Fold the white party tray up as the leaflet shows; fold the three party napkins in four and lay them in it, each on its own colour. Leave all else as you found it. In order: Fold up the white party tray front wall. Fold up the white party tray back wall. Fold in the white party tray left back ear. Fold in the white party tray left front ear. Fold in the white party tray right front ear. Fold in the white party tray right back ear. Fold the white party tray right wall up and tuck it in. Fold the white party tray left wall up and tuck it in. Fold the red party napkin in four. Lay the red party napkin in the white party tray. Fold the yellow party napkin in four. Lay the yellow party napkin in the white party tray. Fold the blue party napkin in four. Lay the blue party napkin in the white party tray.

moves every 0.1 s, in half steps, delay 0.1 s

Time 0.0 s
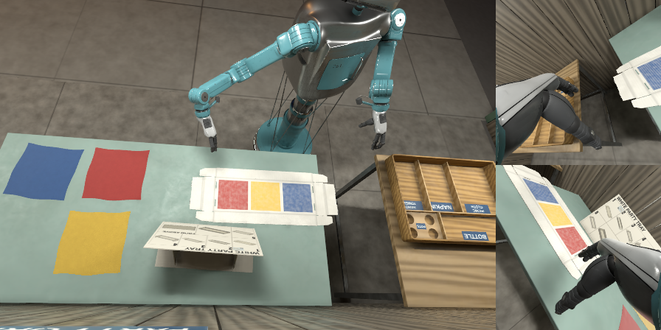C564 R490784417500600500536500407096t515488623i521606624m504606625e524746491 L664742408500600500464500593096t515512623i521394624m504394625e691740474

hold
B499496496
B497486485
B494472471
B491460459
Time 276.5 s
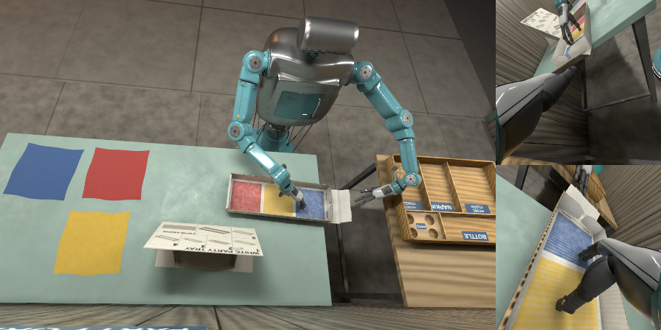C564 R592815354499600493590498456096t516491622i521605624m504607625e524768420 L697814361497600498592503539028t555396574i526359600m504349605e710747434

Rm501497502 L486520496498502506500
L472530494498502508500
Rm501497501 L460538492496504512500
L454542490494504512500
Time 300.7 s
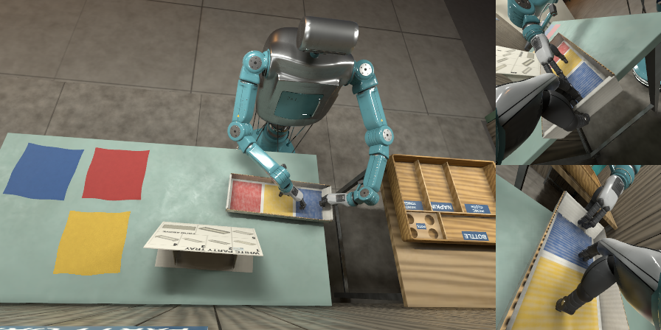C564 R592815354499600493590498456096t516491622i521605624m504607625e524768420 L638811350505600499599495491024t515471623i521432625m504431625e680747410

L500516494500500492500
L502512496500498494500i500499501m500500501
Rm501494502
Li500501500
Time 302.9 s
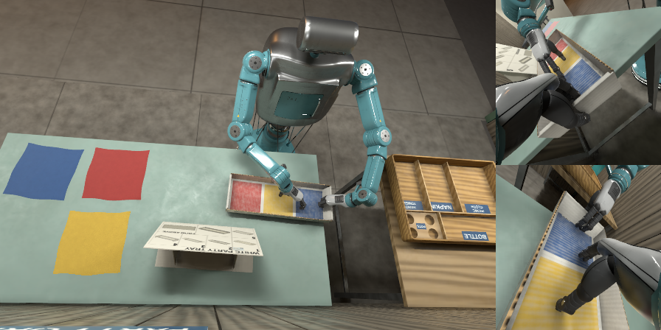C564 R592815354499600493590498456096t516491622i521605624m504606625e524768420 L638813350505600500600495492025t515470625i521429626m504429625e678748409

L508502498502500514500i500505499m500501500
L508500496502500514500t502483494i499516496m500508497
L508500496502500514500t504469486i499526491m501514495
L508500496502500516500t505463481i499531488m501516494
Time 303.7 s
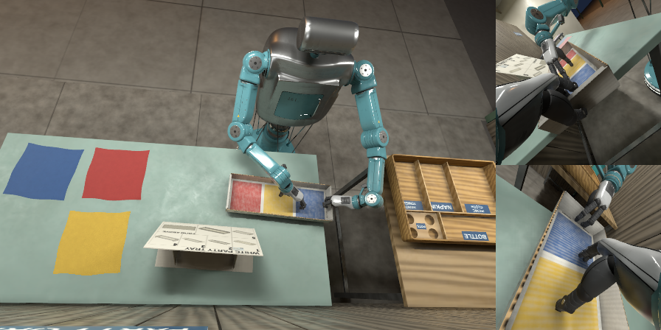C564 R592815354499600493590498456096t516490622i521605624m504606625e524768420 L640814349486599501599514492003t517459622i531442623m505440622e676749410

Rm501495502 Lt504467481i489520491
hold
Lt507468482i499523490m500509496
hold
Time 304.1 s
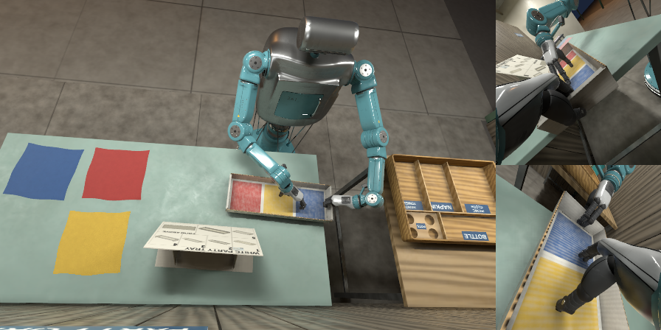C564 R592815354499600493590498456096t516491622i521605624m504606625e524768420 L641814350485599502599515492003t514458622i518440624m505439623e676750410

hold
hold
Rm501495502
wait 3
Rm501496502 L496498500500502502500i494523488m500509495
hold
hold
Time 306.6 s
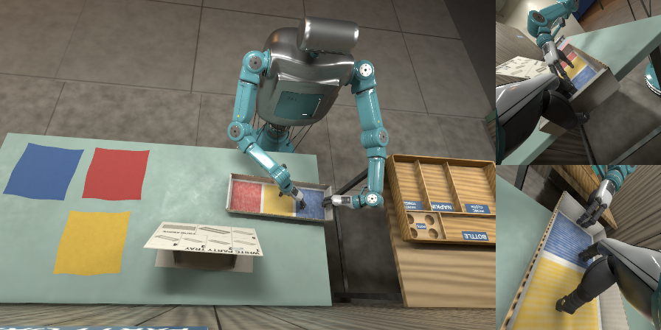C564 R592815354499600493590498456096t516491622i521605624m504606625e524768420 L640813349484599501598516491026t516472623i524431625m504429624e676749410

Li498499500m500501501
hold
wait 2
L500498498
L500490498
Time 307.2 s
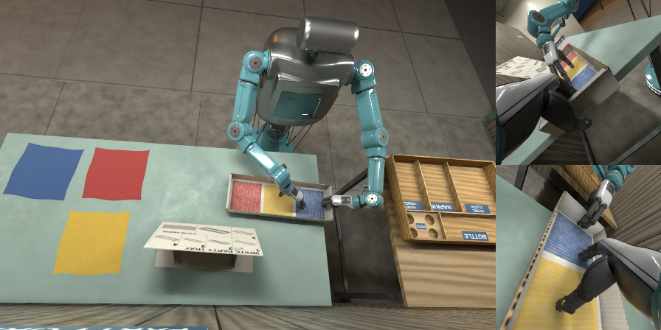C564 R592815354499600493590498456096t516491622i521605624m504606625e524768420 L640813349484599501598516491036t515479624i521428625m504428625e676749410

L502482496
L502474496
L500468498
L502462498500500504500
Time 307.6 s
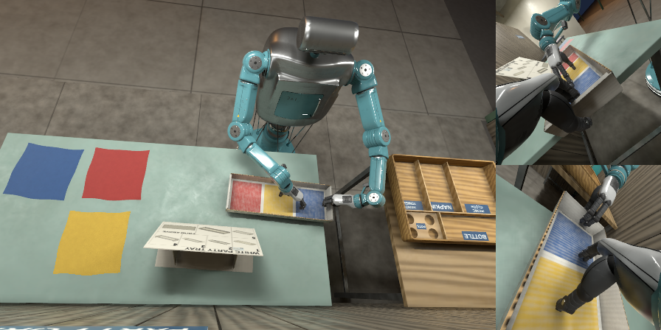C564 R592815354499600493590498456096t516491622i521605624m504606625e524768420 L640809349485599501598515491036t515479624i521427625m504428625e679748410

L504462498502500506500
Rm501496501 L506464496502500506500
L510474496502500508500
L516488498500500508500
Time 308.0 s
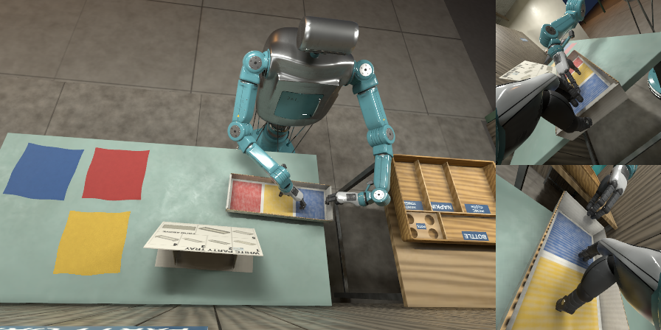C564 R592815354499600493590498456096t516491622i521605624m504606625e524768420 L641801349482598502598518492036t515479624i521427625m504428625e683746411

L522500498500500508500
L524504500
L520504498502500504500
Rm501495502
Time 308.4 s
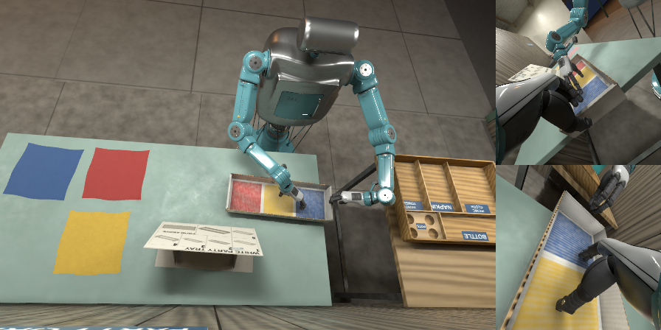C564 R592815354498600493590499456096t516491622i521605624m504607625e524768420 L644799350477597502597523491036t515479624i521427625m504428625e684746411

Rm501495503
L500504498
hold
hold
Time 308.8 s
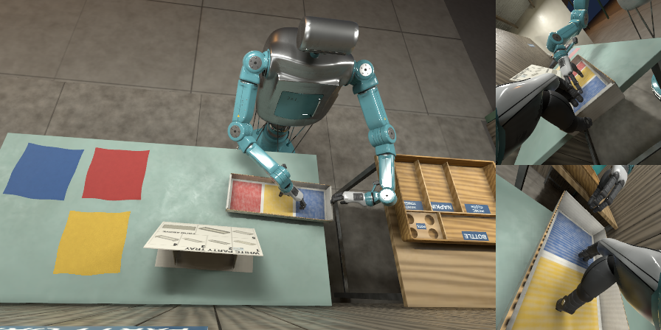C564 R592815354498600493590498456096t516491622i521605624m504607625e524768420 L646799350476597502597525492036t515479624i521427625m504428625e684746411

hold
hold
hold
hold
hold
Rm502495502
hold
hold
hold
hold
hold
Rm501495502
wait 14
Rm501495501
hold
hold
hold
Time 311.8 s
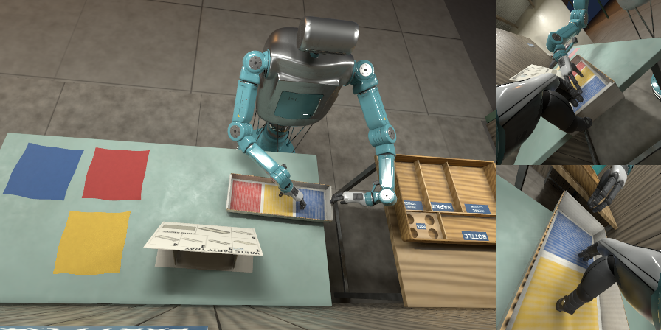C564 R592815354498600493590499456096t516491622i521605624m504607625e524768420 L646799350476597502597524492036t515479624i521427625m504428625e684746411

hold
Rm501494502
Rm501494503
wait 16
Rt501501500
hold
hold
hold
L502506496
L502510496
L502512498
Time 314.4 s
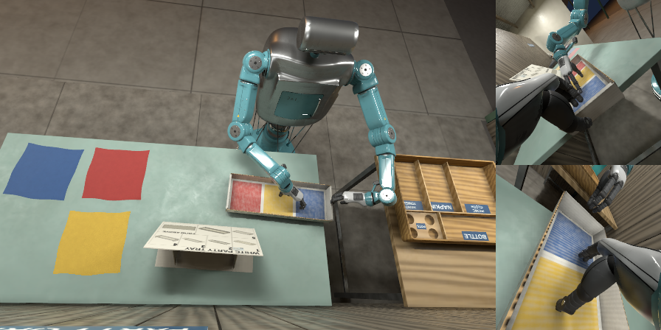C564 R592815354499600493590498456096t516491622i521605624m504606625e524768420 L646800350476597502597524492036t515479624i521427625m504428625e683746411

L502512498
Rm502495502 L500512496
L500510496
L500510496
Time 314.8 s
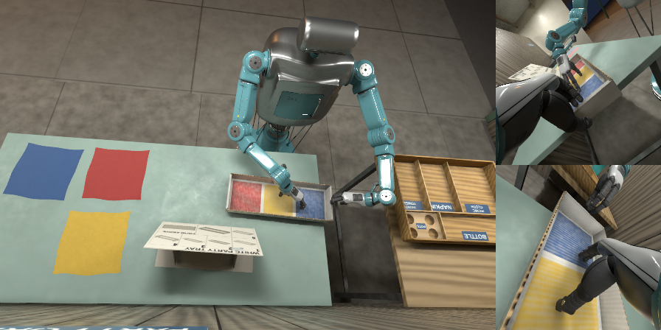C564 R592815354499600493590498456096t516491622i521605624m504606625e524768420 L646802350476597502597524492036t515479624i521427625m504428625e682747411

L502512498
Rm501495502 L500514498
L500516498
L502520500
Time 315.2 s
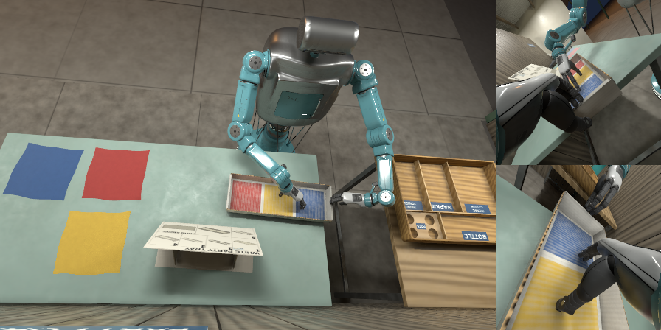C564 R592815354499600493590498456096t516491622i521605624m504607625e524768420 L646802349475597502596525491036t515479624i521427625m504428625e681747410

L502522500
L502526500m499499502
L502526500m499499502
L502528500
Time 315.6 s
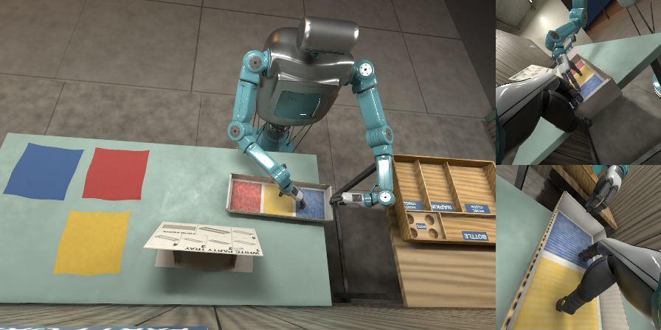C564 R592815354499600493590498456096t516491622i521605624m504607625e524768420 L646803350474596501596526491036t515479624i521427625m504428624e681747410

Lm499499503
Li500501501
hold
Rm502494502 Lm500498504
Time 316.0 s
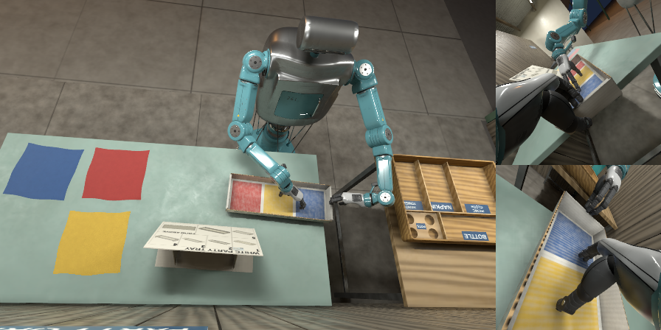C564 R592815354499600493590498456096t516491622i521605624m504607625e524768420 L646803350473596501596527491036t515479624i521427625m504428624e680747410

hold
L502528498
hold
Lm499498504
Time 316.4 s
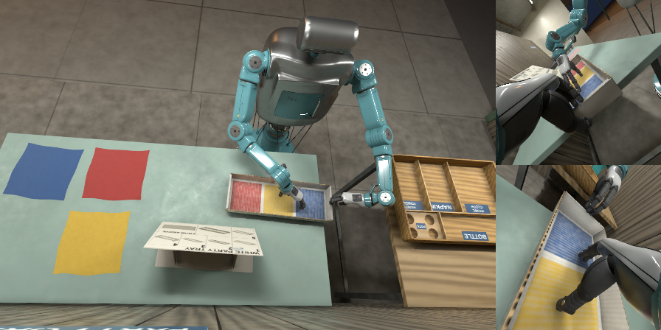C564 R592815354499600493590498456096t516491622i521605624m504607625e524768420 L646803349473596501596527491036t515479624i521428626m504428624e680747410

Li500501499
Lm499497504
Rm502493501 Lm499497504
hold
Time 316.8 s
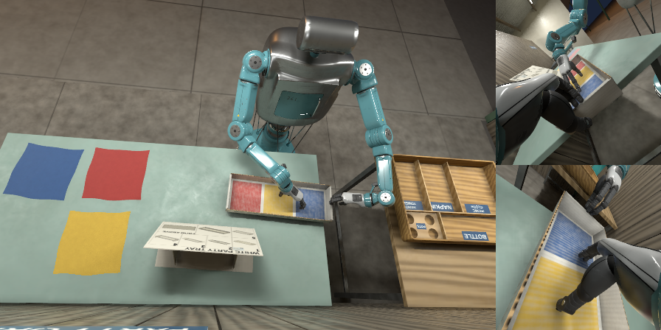C564 R592815354499600493590498456096t516491622i521605624m504607625e524768420 L646803349473596501596527491036t515479624i521428625m504428625e680747410

Rt502501501
Li500499500
Lm499497504
hold
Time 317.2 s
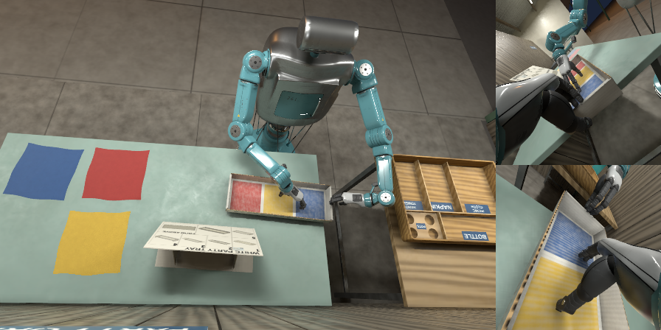C564 R592815354498600493590499456096t516491622i521605624m504606625e524768420 L646803349473596501596527491036t515479624i521428625m504428625e680747410

Rm503493502 L502528500m498496504
L502522498
Rm503493503 L500514498
Rt502501500 L498504498
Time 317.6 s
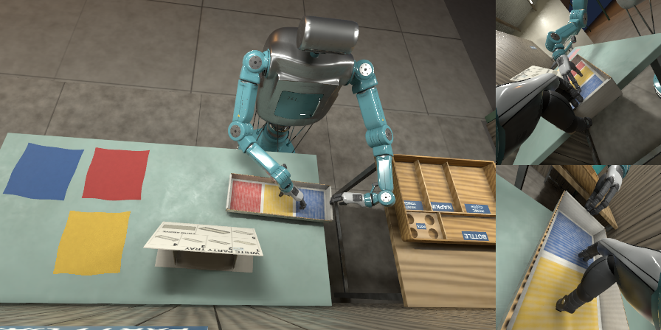C564 R592815354498600493590499456096t516491622i521605624m504606625e524768420 L646802350473596501596527491036t515479624i521427625m504428626e681747410

L496496498m499496502
L492492498500500492500e516490504
L486488496500500490500m501501498e514488502
Rm501494502 L478490496500500488500m501503497e508492500
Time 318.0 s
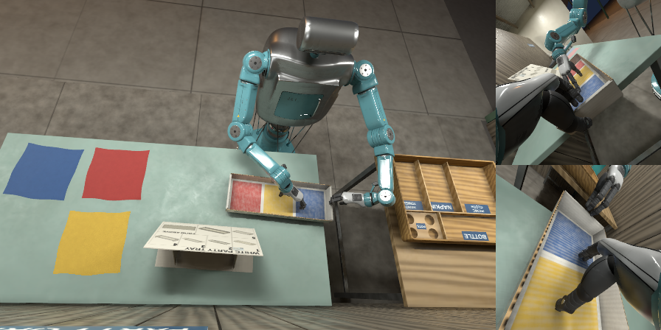C564 R592815354499600493590498456096t517491622i521605624m505606625e524768420 L645801350476597502597524491038t515479624i521427625m503424629e683746411

L470498496500500488500m501503497e502496498
L474502496500500488500e498496498
L486508498500500488500e498498500
Rm501494502 L494516500500500492500e496502502
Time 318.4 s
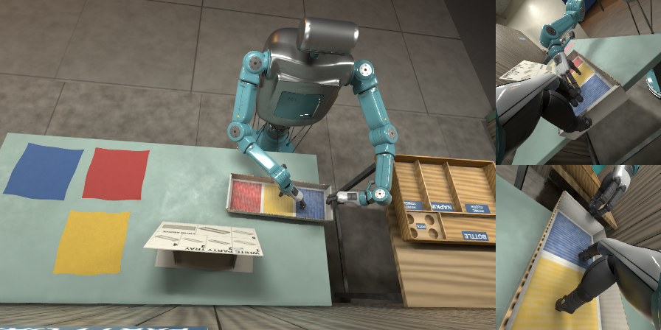C564 R592815354499600493590498456096t517491622i521605624m505606625e524768420 L641800349485599501599515491036t515479624i521427625m504428625e684745411

L498520500500500494500
hold
hold
Rm500494502
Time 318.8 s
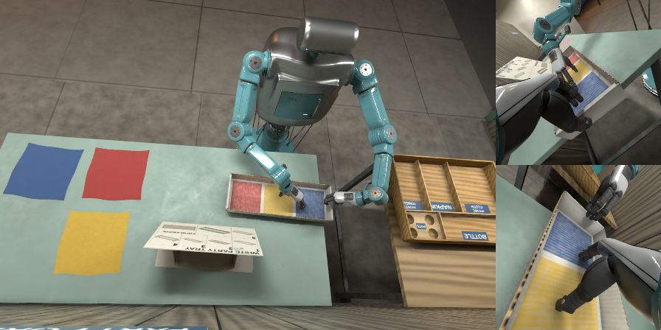C564 R592815354499600493590498456096t517491622i521605624m505606625e524768420 L640802350490599501599510491036t515479624i521427625m504428625e683745411

hold
hold
hold
hold
hold
hold
Rm501494502
hold
hold
hold
hold
hold
hold
hold
hold
Rm501495502
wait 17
Rm502495502
hold
hold
hold
hold
hold
L500512496
Rm501496502 L500522496
L500526496
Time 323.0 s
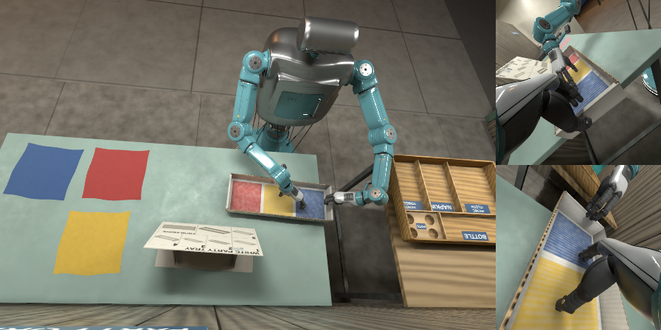C564 R592815354499600493590498456096t516491622i521605624m504606625e524768420 L640803350490599501599510491036t515479624i521427625m504428625e683746411

L500526498
L500524498
L500522498
Rt501501500 L500514498
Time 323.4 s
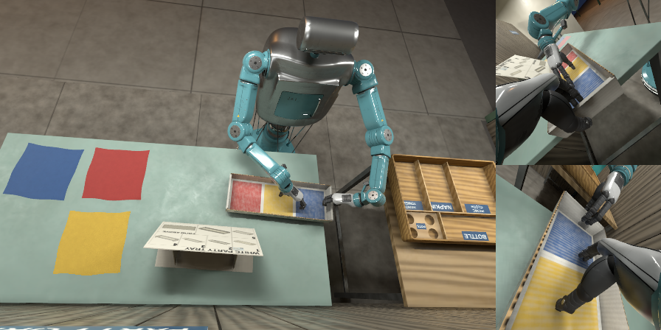C564 R592815354499600493590498456096t516491622i521605624m504606625e524768420 L640808349490599501599510491036t515479624i521427625m504428625e680747410

L500508498
Rm500495502
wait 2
Lm500501500
Lt500495500i500504500m500505500
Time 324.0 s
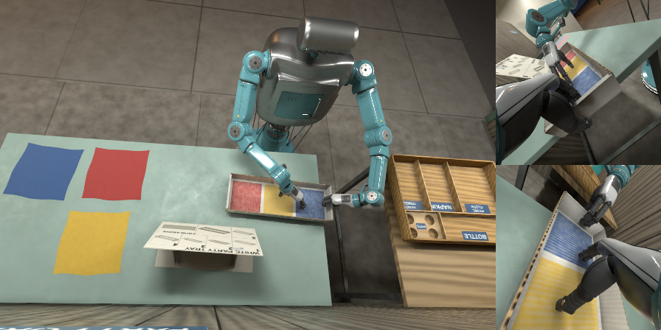C564 R592815354499600493590498456096t516491622i521605624m504606625e524768420 L640810350490599501599510491036t515479624i521427625m504428625e679748410

Rm501496502
Lt500495500i500504500m500505500
Lt500496500i500504500m500505500
Lt500496500i500504500m500505500
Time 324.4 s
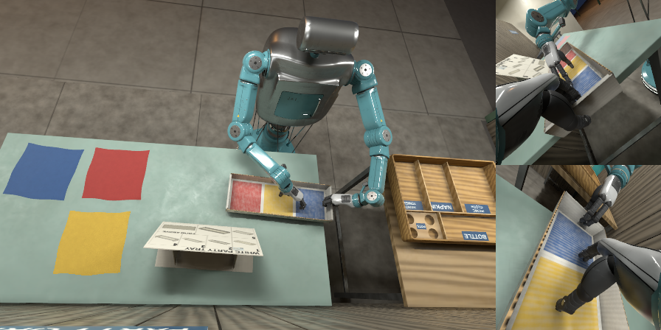C564 R592815354499600493590498456096t516491622i521605624m504606625e524768420 L640809350490599501599510491027t515474624i521431625m504433625e679748410

Lt500496500i500504500m500505500
Lt500496500i500504500m500505500
Lt500496500i500504500m500505500
Lt500496500i500504500m500505500
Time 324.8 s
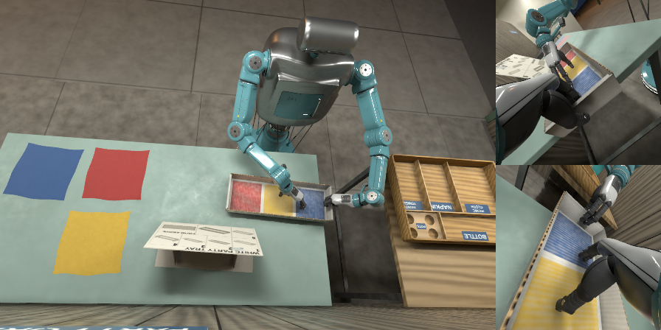C564 R592815354499600493590498456096t516491622i521605624m504606625e524768420 L640809350490599501599510491016t515469624i521436625m504439625e679748410

Lt500496500i500504500m500505500
Lt500496500i500504500m500500499
Lt500495500i500505500m500500499
Lt500495500i500505500
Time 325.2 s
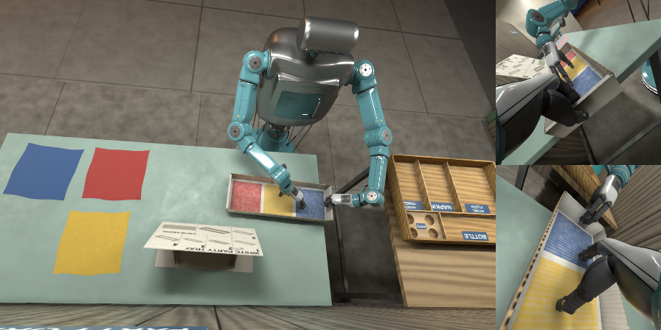C564 R592815354499600493590498456096t516491622i521605624m504606625e524768420 L640809350490599501599510491009t516465625i521441625m504441626e679748410

Lt500498499i500502499m500502499
Lt500492497i500505498m500505499
Lt501487495i499509496m500506498
Lt501485494i499510496m501506497
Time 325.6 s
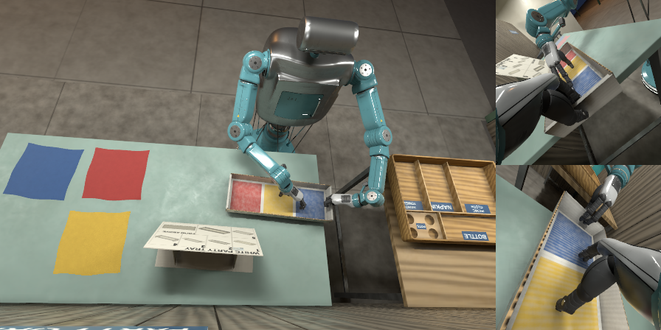C564 R592815354499600493590498456096t516491622i521605624m504606625e524768420 L640809350490599501599510491006t515463624i521442625m504442625e679748410

Li499510496m501506497
hold
Lt501486495m500506498
hold
Rm501496501
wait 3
R494516506
R494496508m501495502
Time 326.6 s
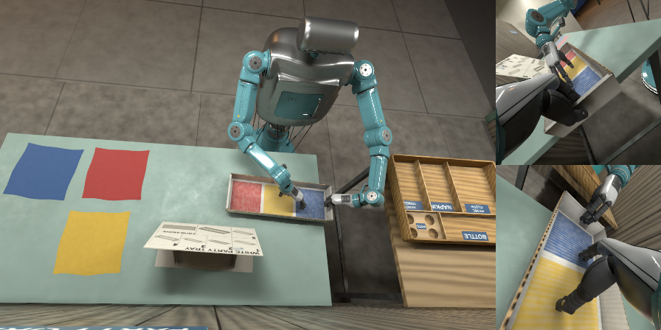C564 R592815354498600493590499456096t516491622i521605624m504607625e524768420 L640810350490599501599510491004t515462624i521443625m504443625e679748410

R496466506t500500501
R496434504502502504500t498497501m502495502
R492416506502506500500m500502500
R484416512502508498500t499498500m499504499e470476488
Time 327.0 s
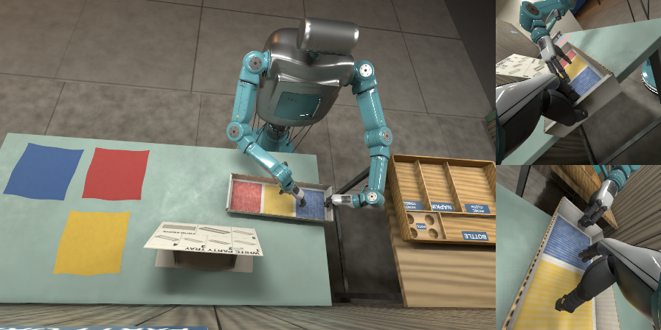C564 R591808355496600495590501456096t516490623i521605624m505602627e522766418 L640810349490599501599510491004t515462624i521443625m504443625e680748410

R472420516502508498500t500499500
R462426518502510498500t500499500
R458442520502516498500
R458456522502520498500
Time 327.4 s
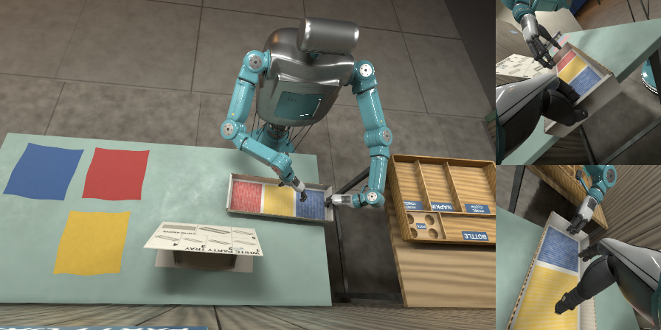C564 R586791358497600496587500450096t515488623i521605624m504606626e515762417 L640810349490599501599510491004t515462624i521443625m504443625e680748410

R456464526502524498500
R452466528502526500500
R448468532502526500500
R448470536502524500500
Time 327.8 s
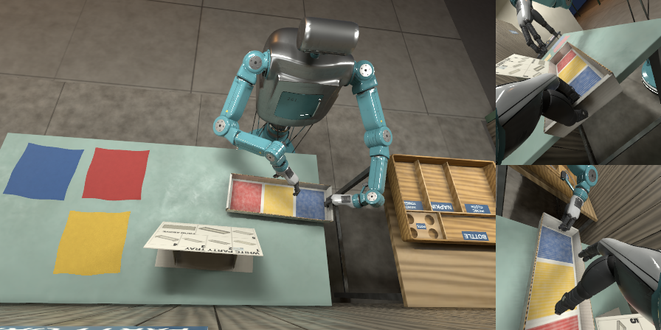C564 R576782364498600497577499436096t515488623i521605624m504606626e506762420 L640810349490599501599510491004t515462624i521443625m504443625e680748410

R444472540502524500500
R442474542502526500500
R438478546502526500500
R434478548502526500500
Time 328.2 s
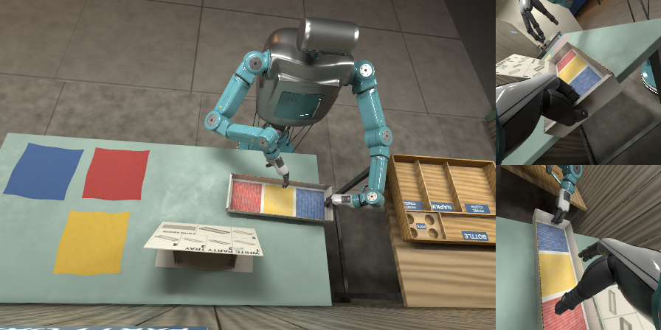C564 R565776372498600498564499423096t515488623i521605624m504606626e497762426 L640810349490599501599510491004t515462624i521443625m504443625e679748410

R430480550502526500500
R428484552502524498500
R426486556502524498500
R424486560502526500500
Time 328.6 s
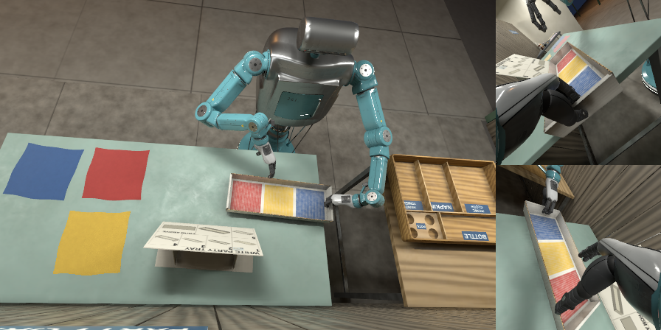C564 R550772383499600499548499412096t515488623i521605624m504606626e485760436 L640810349490599501599510491004t515462624i521443625m504443625e679748410

R424490558502524500500
R446496538502516500500
R476500516
hold
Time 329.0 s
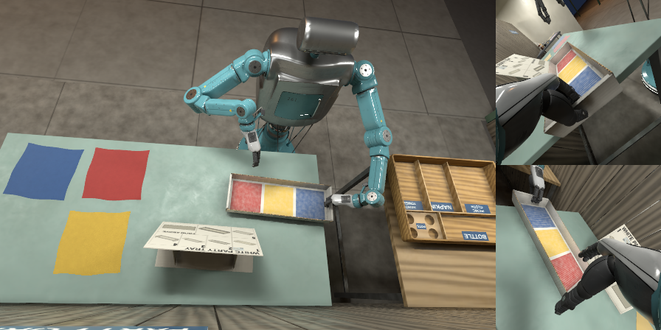C564 R536769394500600499534499406096t515488623i521605624m504606626e472755450 L640810349490599501599510491004t515462624i521443625m504443625e679748410

hold
hold
L496500504
L490500508500498500500
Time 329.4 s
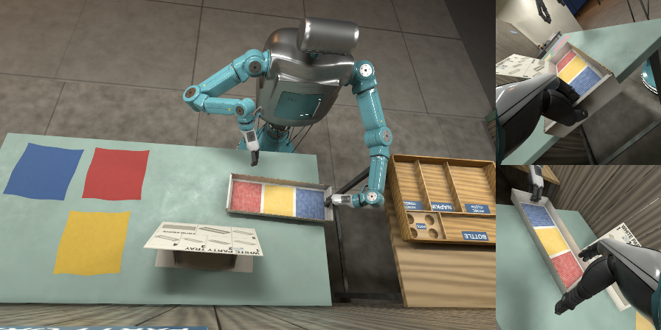C564 R535769394500600500533500406096t515488623i521605624m504606626e472754451 L640810349490599501599510491004t515462624i521443625m504443625e680748410

L484500514
L480500516500498500500
L478500518500498500500
L478500518
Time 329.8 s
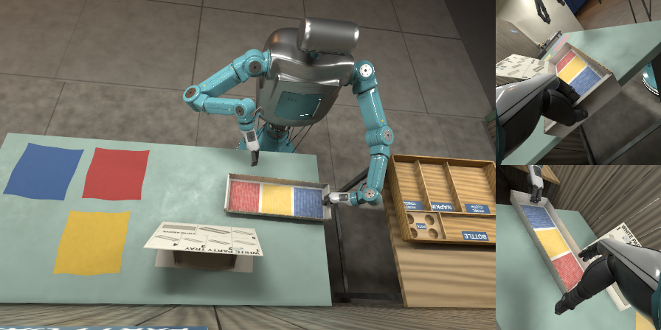C564 R536769394500600500533500406096t515488623i521605624m504606626e472754451 L637810352490600501599510492004t515462624i521443625m504443625e683749412

L480498518500498502500
L478498518500496502500
L478498518
L478500520500498500500
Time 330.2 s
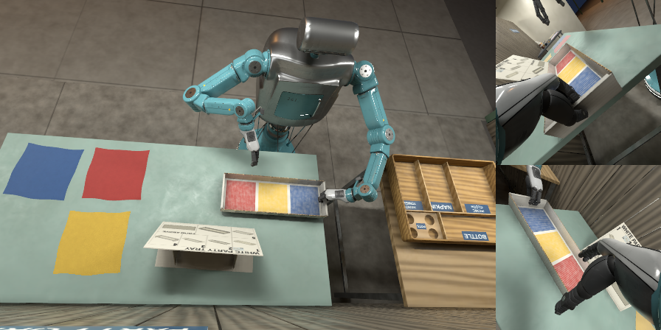C564 R536769394500600500533500406096t515488623i521605624m504606626e472754451 L632809355490599500599510494004t515463624i521443625m504443625e686751415

L478500518
L480500518500498500500
L478500518e510498504
L478500518500498500500
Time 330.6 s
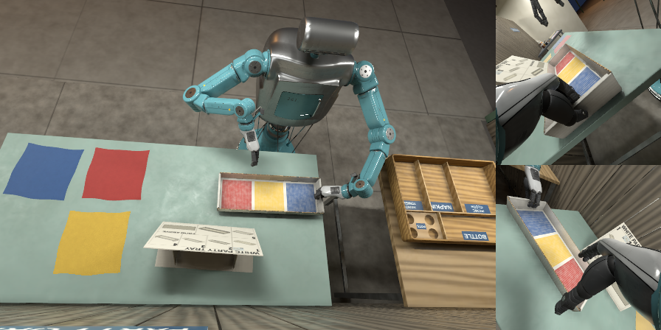C564 R536769394500600500533500406096t515488623i521605624m504606626e472754451 L628809359490599500599510496004t515463624i521443625m504443625e688752417

L478498516
L480500518502498502500
L480500520502498502500
L480500520500498500500
